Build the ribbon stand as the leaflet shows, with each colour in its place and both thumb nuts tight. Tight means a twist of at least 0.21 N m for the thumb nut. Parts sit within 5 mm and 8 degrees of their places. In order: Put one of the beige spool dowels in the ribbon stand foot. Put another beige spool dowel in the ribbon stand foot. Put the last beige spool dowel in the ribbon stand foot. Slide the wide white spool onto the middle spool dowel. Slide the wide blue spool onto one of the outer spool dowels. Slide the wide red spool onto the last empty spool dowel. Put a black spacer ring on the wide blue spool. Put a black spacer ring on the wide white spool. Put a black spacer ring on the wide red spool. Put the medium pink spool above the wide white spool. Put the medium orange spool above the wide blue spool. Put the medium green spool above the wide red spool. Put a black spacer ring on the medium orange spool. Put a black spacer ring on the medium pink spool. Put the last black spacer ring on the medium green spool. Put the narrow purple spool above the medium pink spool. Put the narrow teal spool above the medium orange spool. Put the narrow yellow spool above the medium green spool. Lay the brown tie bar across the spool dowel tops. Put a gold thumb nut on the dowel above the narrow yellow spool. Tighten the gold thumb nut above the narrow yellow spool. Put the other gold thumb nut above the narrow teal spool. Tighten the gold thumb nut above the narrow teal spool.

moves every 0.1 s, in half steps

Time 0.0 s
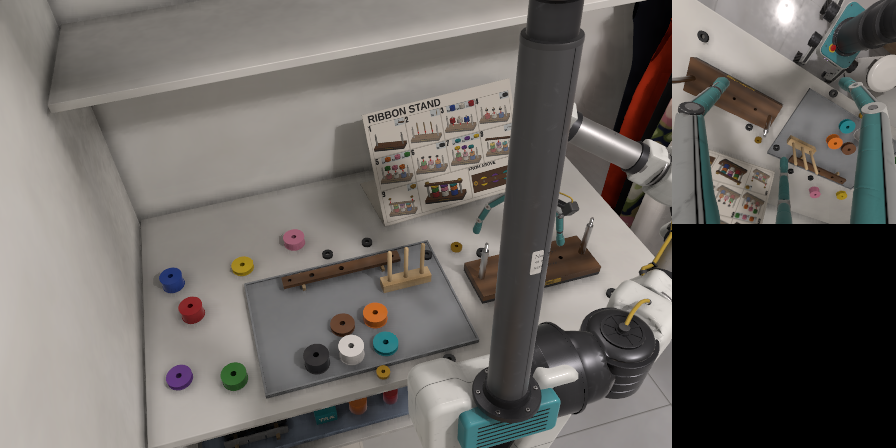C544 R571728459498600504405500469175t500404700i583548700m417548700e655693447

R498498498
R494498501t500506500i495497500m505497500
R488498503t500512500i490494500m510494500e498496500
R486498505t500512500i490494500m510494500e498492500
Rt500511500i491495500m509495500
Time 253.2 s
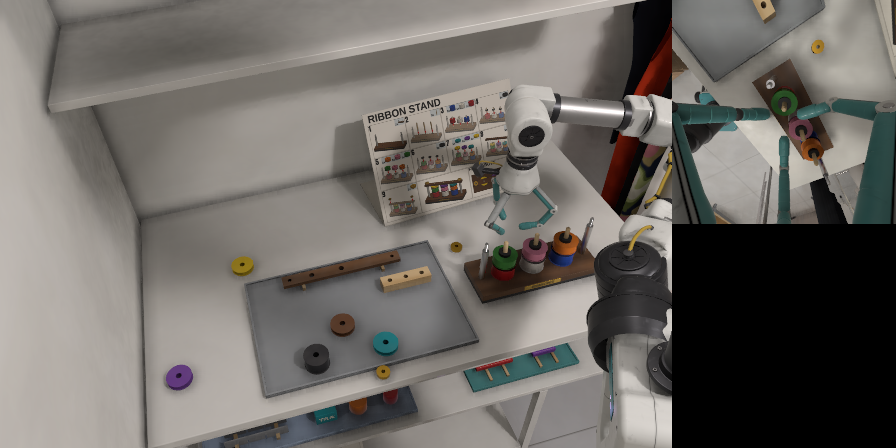C544 R585744486503600498567500575041t500473668i523513668m477514668e668683486

Rt500451529i542525529m458524530
Rt500446521i544526522m456525522
Rt500467508i534520507m466520507
Rt500483500i517510500m483510500
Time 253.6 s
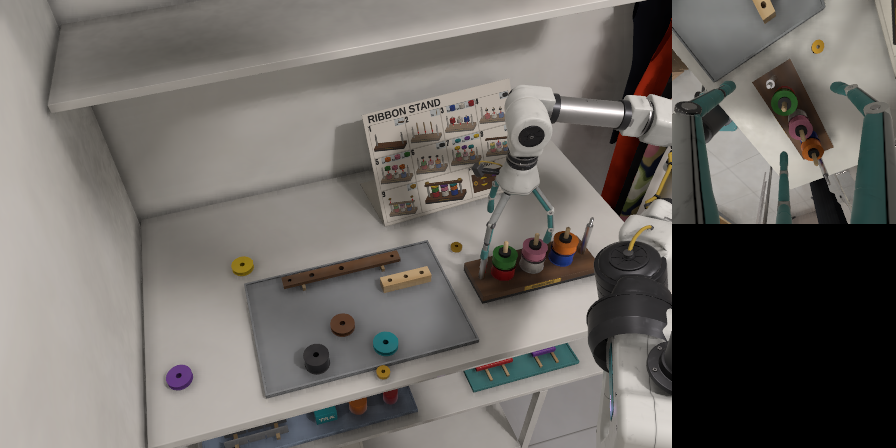C544 R585744486503600498567500575165t500410700i577544700m423544700e668683486

hold
hold
R474496499500506500500t500502500i498499500m502499500
R448496503500514500500t500508500i493496500m507496500
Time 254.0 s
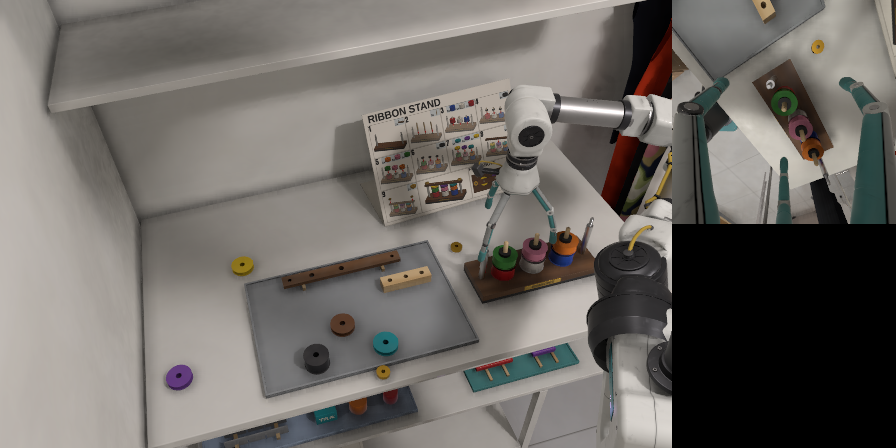C544 R585744486503600498567500575175t500404699i584548699m417548699e667683487

R423496507500526500500t500512500i489494500m511494500
R413494510500534500500t500512500i490494500m510494500
R410490506500540500500t500512500i490494500m510494500
R410486506500542500500t500512500i490494500m510494500
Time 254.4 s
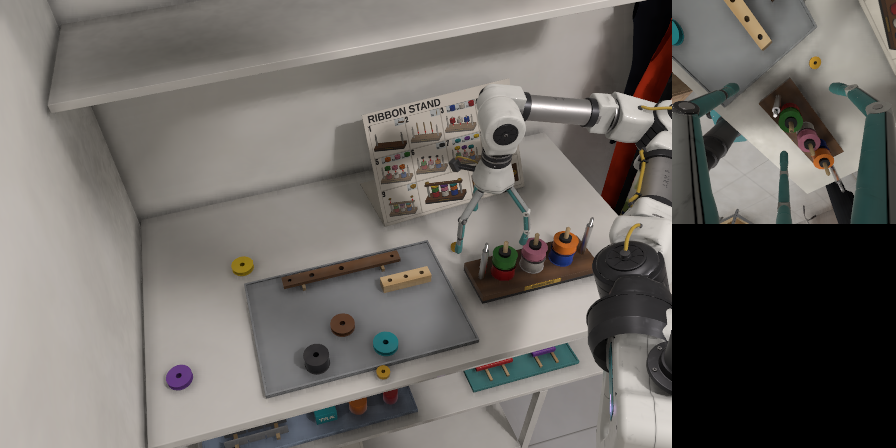C544 R573743486503600497577500564150t500419700i571541699m430541700e652687497

R410484506500544500500t500511500i490494500m510494500
R412480508501544502500t500512500i489494500m510494500
R413478507503544500500t500512500i489494500m510494500
R414474508503542500500t500511500i489494500m510494500
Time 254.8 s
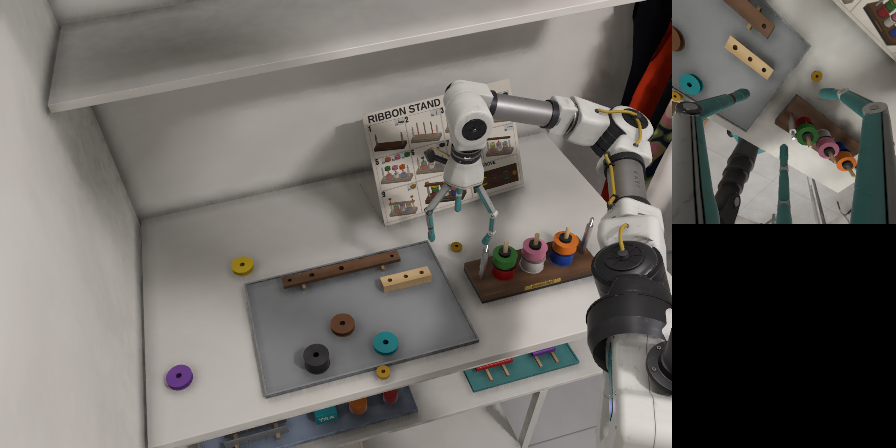C544 R558741487502600496590500543118t500436700i557533699m443533699e633695504

R416472507502542499500t500512500i489494500m510494500
R416470507500540500500t500512500i490494500m511494500e399526515
R425470506501530502500t500510500i491494500m510494500e416500507
R436472505503518500500t500504500i494496500m506497500e438484503
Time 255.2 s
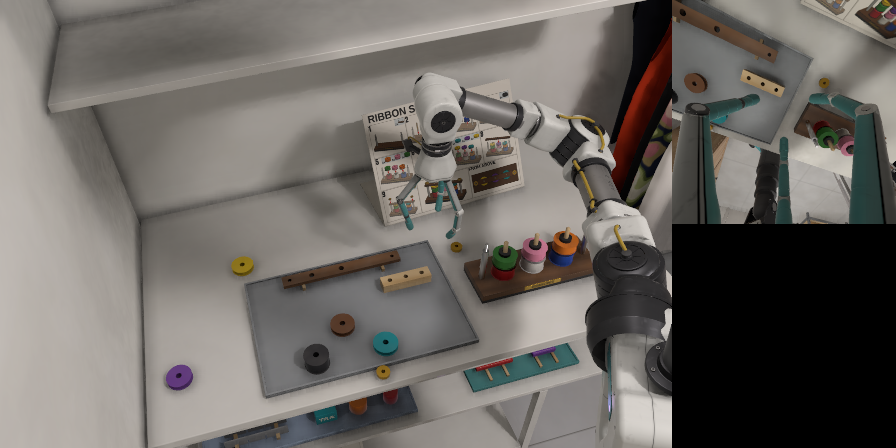C544 R541737487502600495598499519083t500453700i542524699m458524699e615700507

R460480502503508500500t500501500i499499500m501500500
Rt500502500i498499500m502499500
R494496499t500507499i493496499m508495499
Rt500502500i497498500m503498500
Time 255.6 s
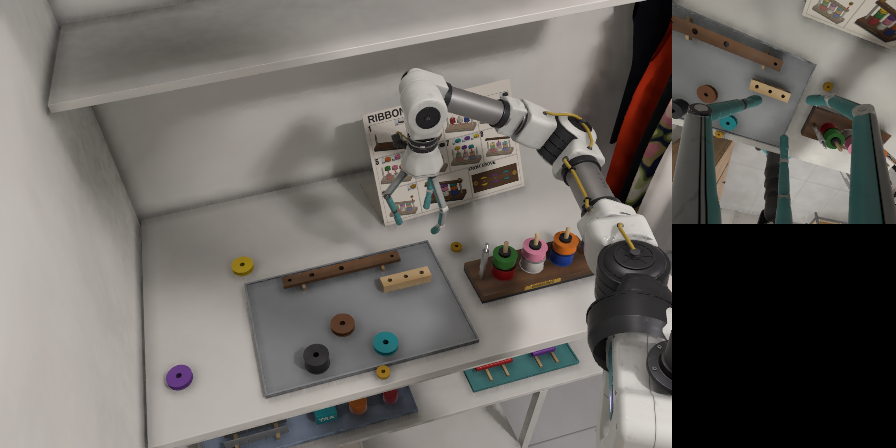C544 R536734488502600496599499515073t500457699i537521699m463521699e610698507

Rt500498500i502501500m498501500
hold
Rt500499500
hold
R502498496
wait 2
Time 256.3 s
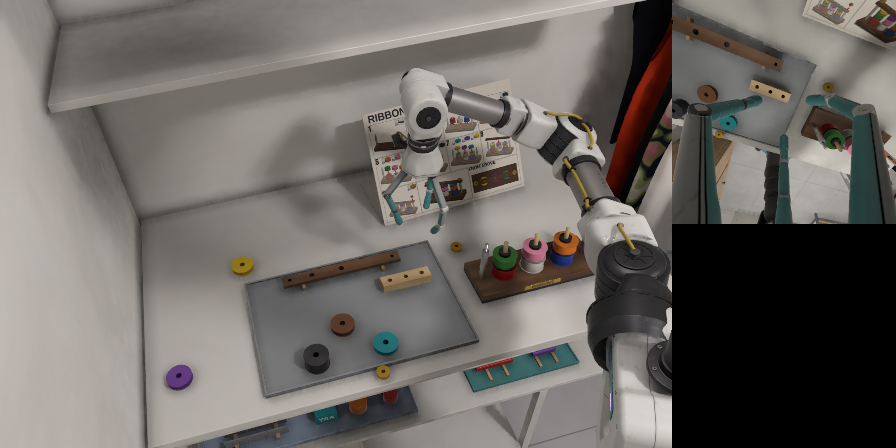C544 R536734488501600497599499515076t500456699i539522699m462522699e610698507

B501500504
B505500515
B509501531
B514501546
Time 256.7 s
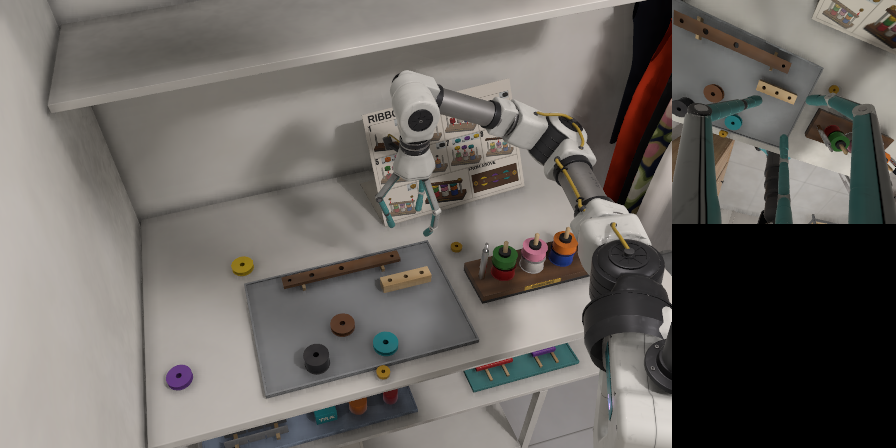C544 R529734485501600496598500519076t500456699i539522699m462522699e601698508

B517502558
B520502567
B521502571
B521502571
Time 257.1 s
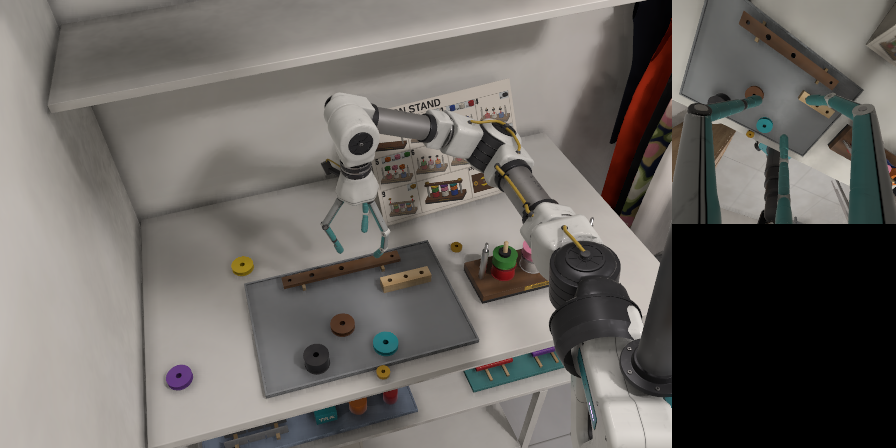C544 R499735469502600497593499537076t500456699i539522699m462522699e566698505

B520502567
B518501559
B514501547
B509501533
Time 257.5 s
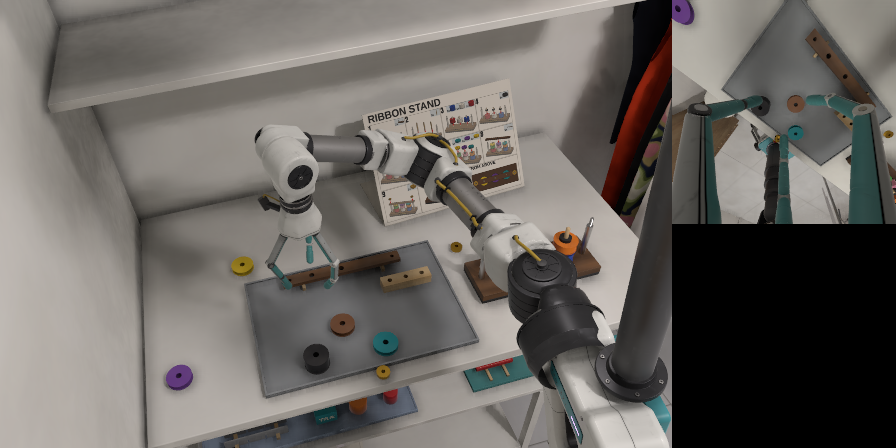C544 R474735450503600498585499553076t500456699i539522699m462522699e534698497

B504500516
hold
hold
hold
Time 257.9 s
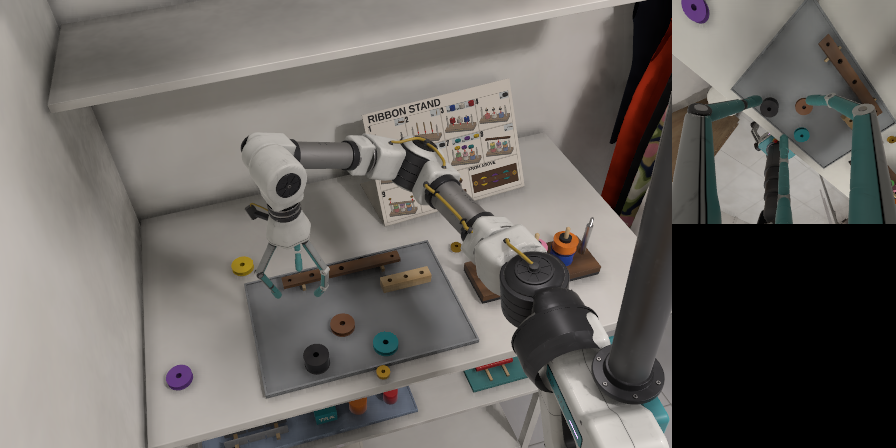C544 R471734446503600498583499555076t500456699i539522699m462522699e530698495

hold
hold
R478512490500508500500
R449528482500516500500
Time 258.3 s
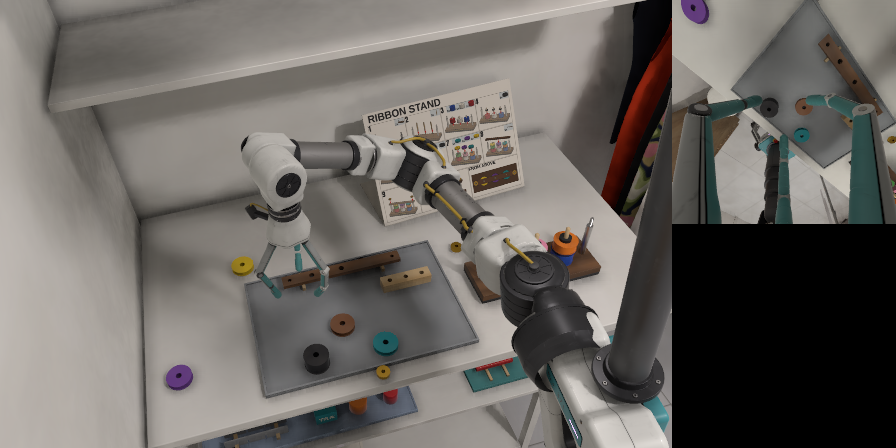C544 R470735446503600497584499554076t500456699i539522699m462522699e529698495

R423544475500528500500
R410550471500538500500
R408552470500544502500
R406552468500546502500
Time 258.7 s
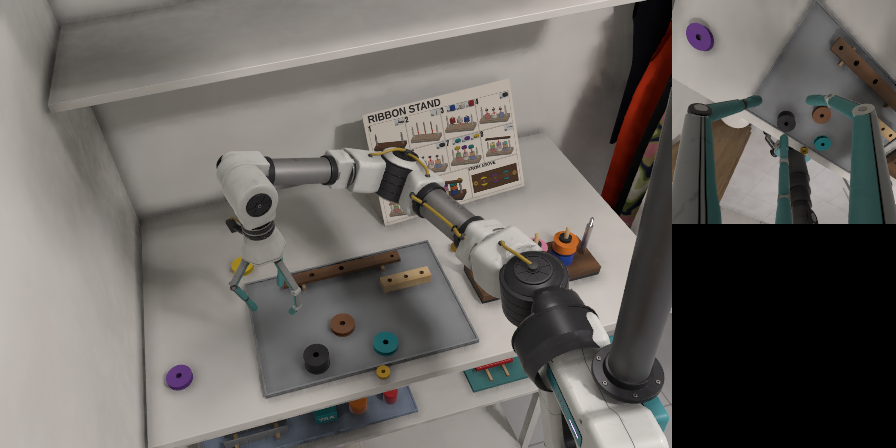C544 R456743441503600496593499538076t500456699i539522699m461522699e519701489

R406554468500546502500
R406554468500546502500
R406554468500548502500
R406554468501548504500
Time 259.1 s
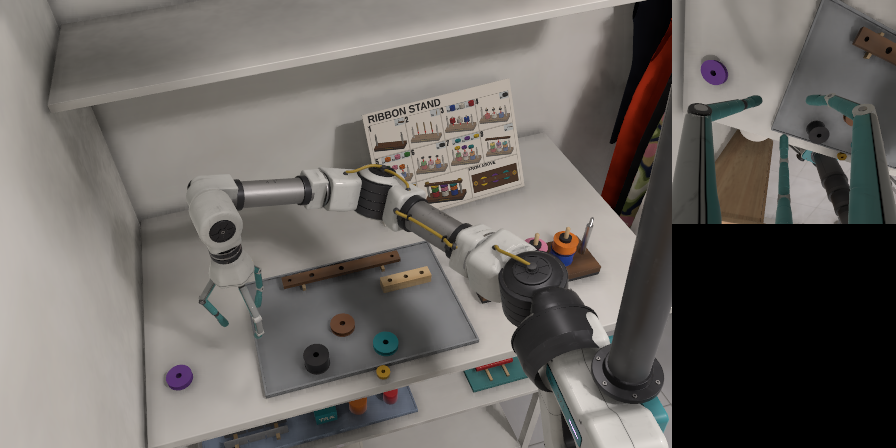C544 R439752435502600496599499512076t500456699i539522699m461522699e508705481

R406554468502548502500
R404556469502546502500
R406556468500546502500
R406556468501546504500
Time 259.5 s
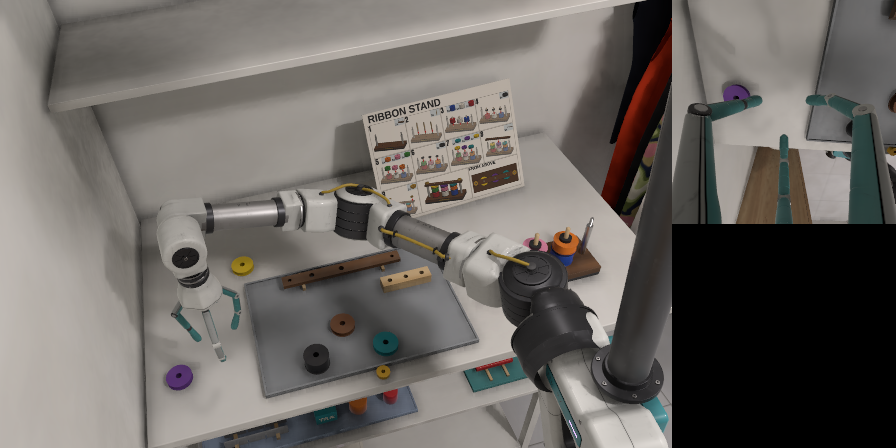C544 R422762429501600496599498485076t500456699i539522699m461522699e497708469

R408554470501546504500
R408552470501544504500
R417546472500536502500
R432538475500526502500
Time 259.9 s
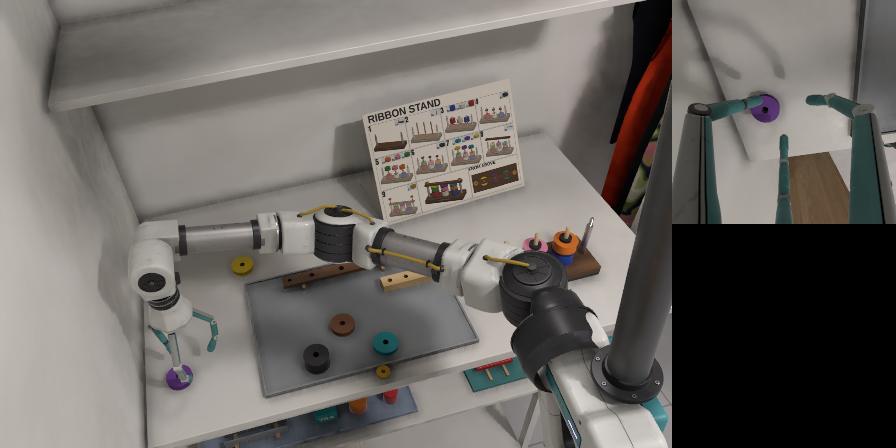C544 R407770424500600496593498463076t500456699i539522699m461522699e487709456

R454524483
R473512489503506504500
R489504494
hold
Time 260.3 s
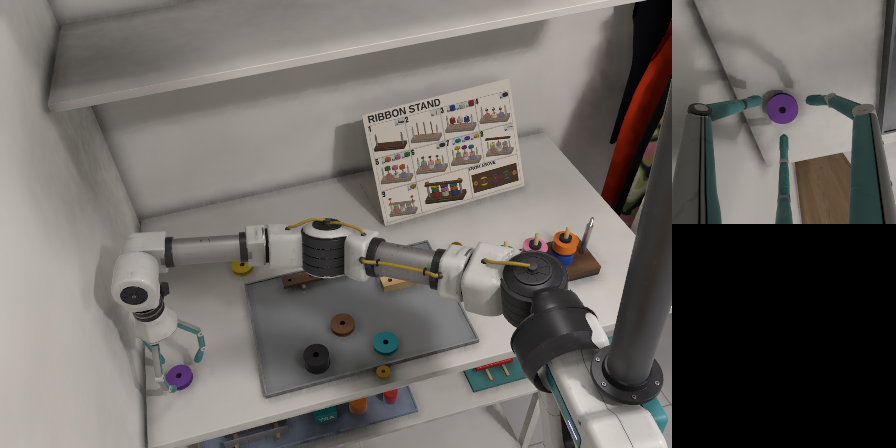C544 R398775421499600496589499455076t500456699i539522699m461522699e483709448

R500498498
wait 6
R504496499
hold
hold
R505514497
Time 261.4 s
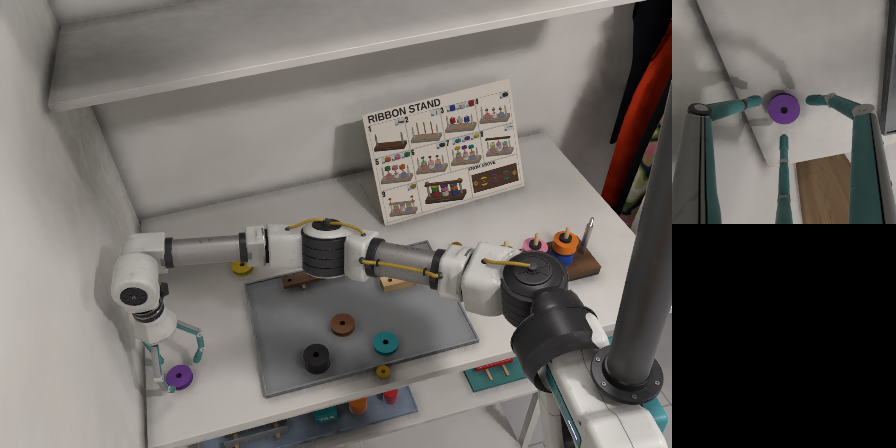C544 R398775421498600497589500455076t500456699i539522699m461522699e483709448

R505532495
R505534497
R504524497
hold
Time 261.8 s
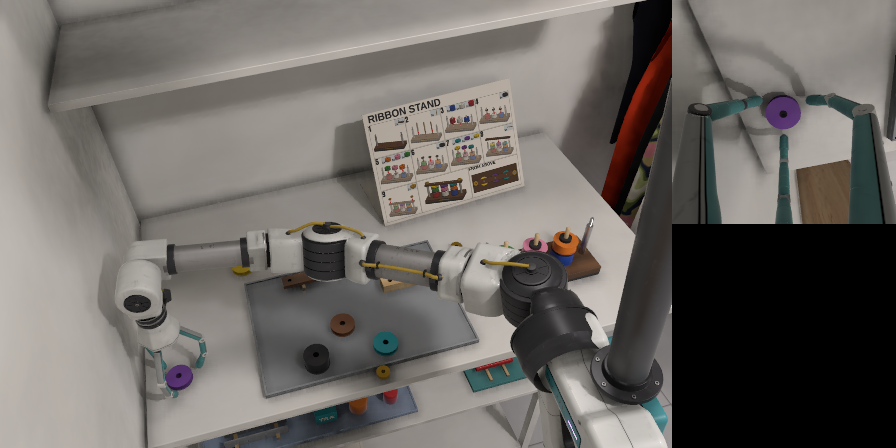C544 R398780421499600497589500455076t500456699i539522699m461522699e483711448

hold
hold
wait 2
R504500497t500506500i495497500m505497500
R502502498t500511500i490495500m510494500
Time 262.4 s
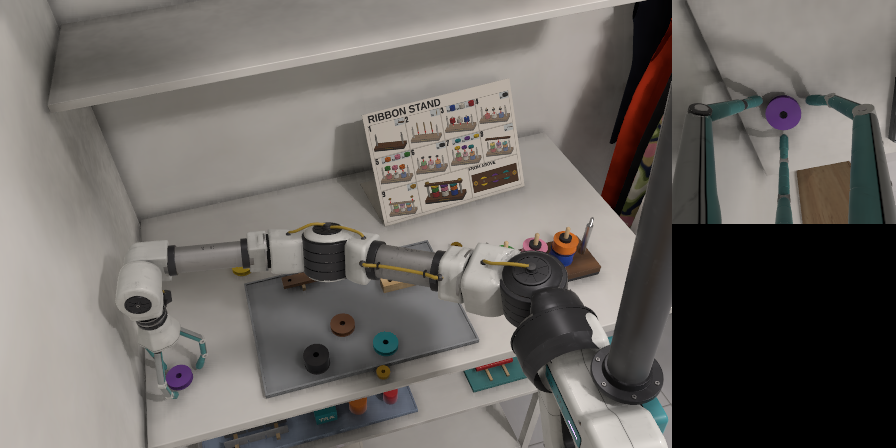C544 R398781421498600497589500455073t500457700i538521699m462522699e483711448

R502502498t500512500i490494500m510494500
Rt500503500i496498500m504498500
Rt500511497i487493497m513493497
Rt500518495i477487493m523487493
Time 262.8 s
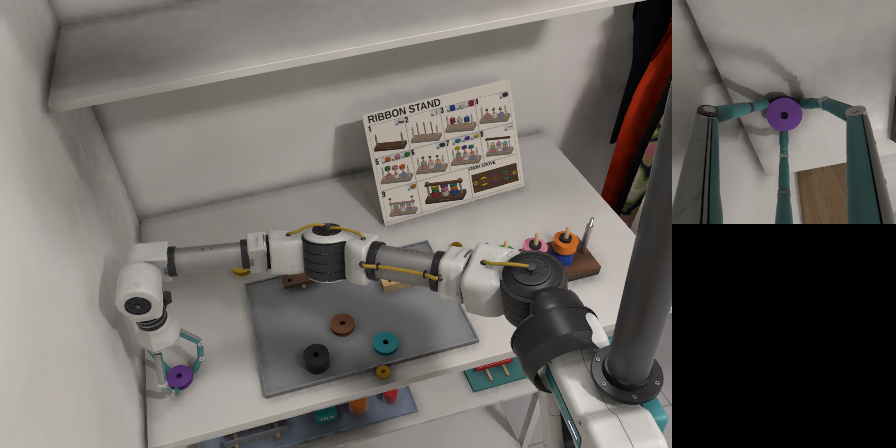C544 R398781421498600497589500455054t500467699i529517699m471517699e483711448

R504490497t500522494i472484491m528484491
R508482498
R529468502
R555456509m526484491
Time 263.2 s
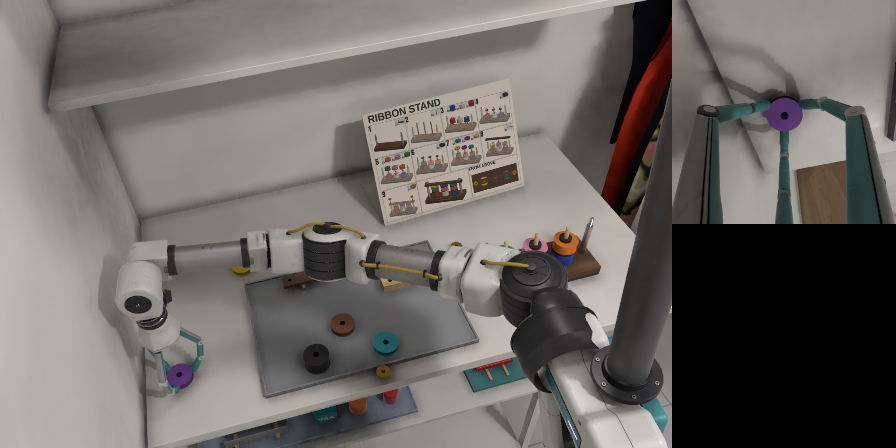C544 R399779421498600497589500455049t500470698i527516699m473516699e484711449

R587446515500502500500
R608440519
R621438520
R625436521498502498500t500518496i475486492m525485492
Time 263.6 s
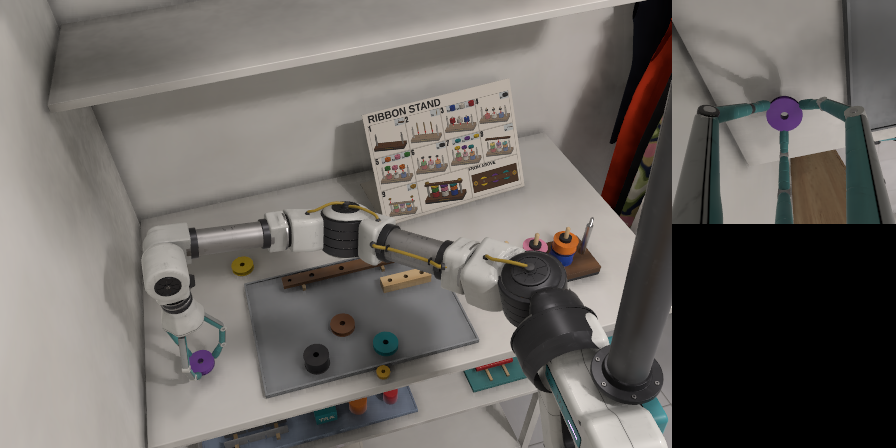C544 R414771424497600497589501454049t500470698i527516699m473516699e494711465

R627436523
R627436523
R627436521500502498500t500517496i476486493m524486493
R627436521i477487493m523486493
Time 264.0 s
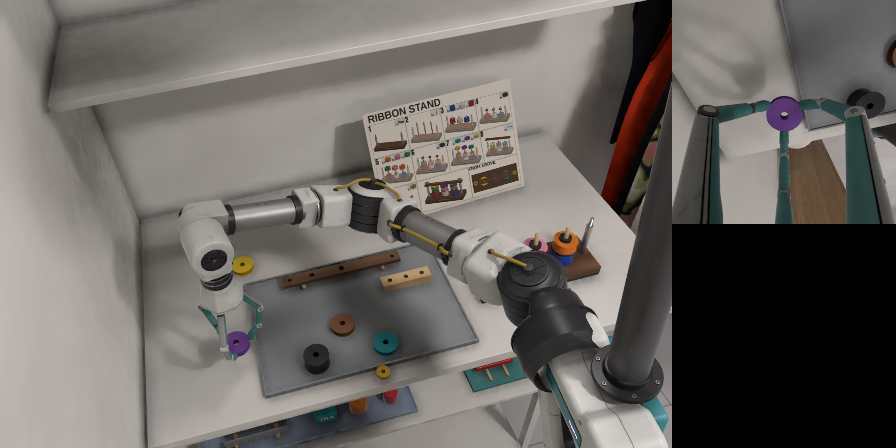C544 R434761428497600496589501454049t500470698i527516699m473516699e506709479

R625436521t500516496
R625434521499502496500
R625436521
R625436521
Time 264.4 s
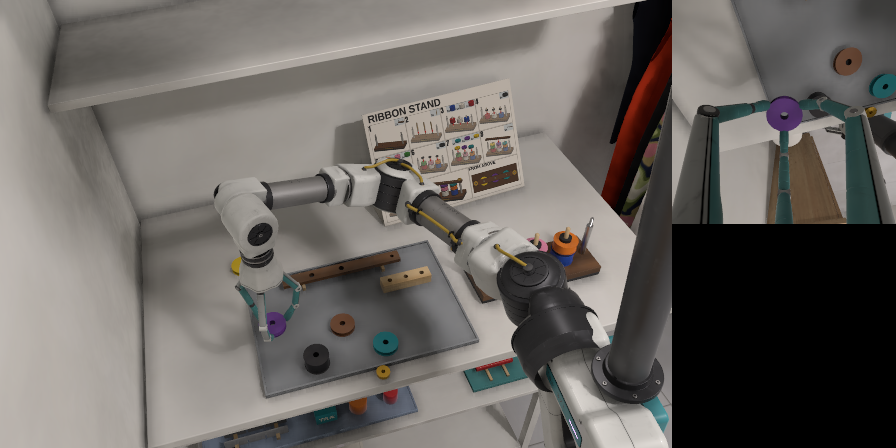C544 R452752431497600497588501453049t500470698i527516699m473516699e519705489

R623436522500502498500
R617438521
R601448516
R580458512
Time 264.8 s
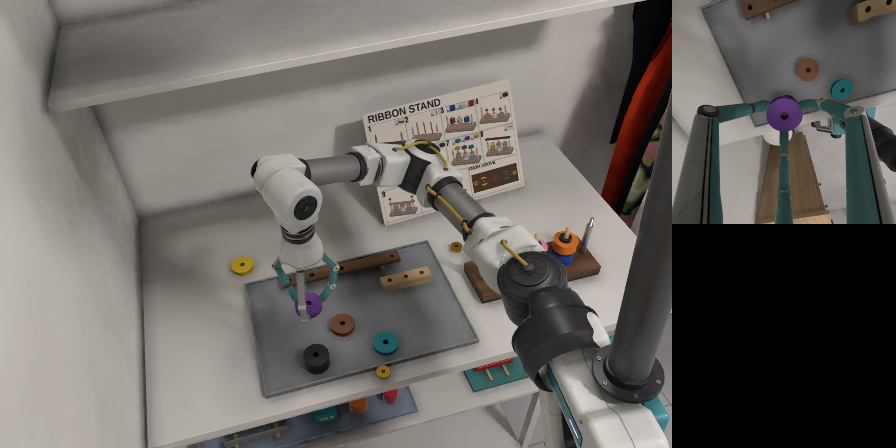C544 R473741436497600496588501452049t500470698i527516699m473516699e533700496

R551474508
R525486503
hold
hold
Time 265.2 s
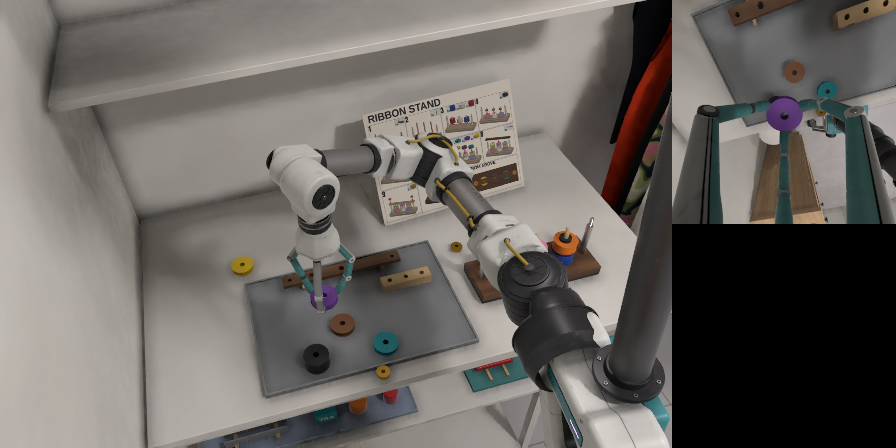C544 R480738437498600496588500452049t500470698i527516699m473516699e538699498

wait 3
R502496498t500517496i476487492m524486492
hold
hold
B499500497
R502498498 B497500487
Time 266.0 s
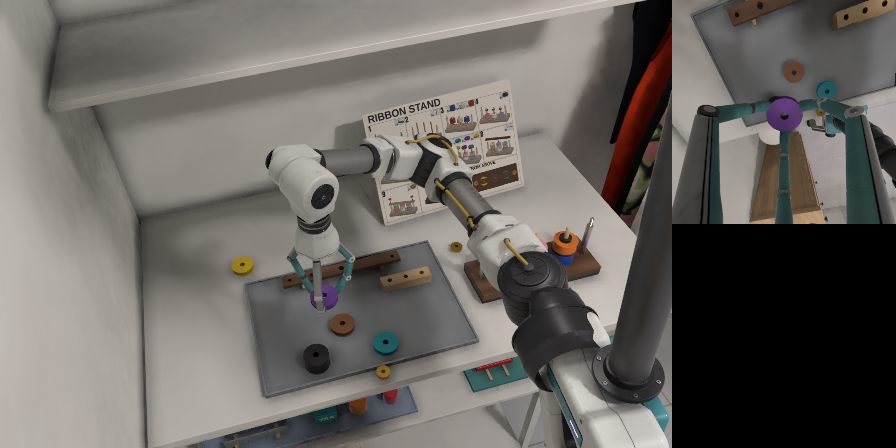C544 R480738437498600496587500452049t500470698i527516699m473516699e538699498

B493500472
B490499458
B486499446
B484500436
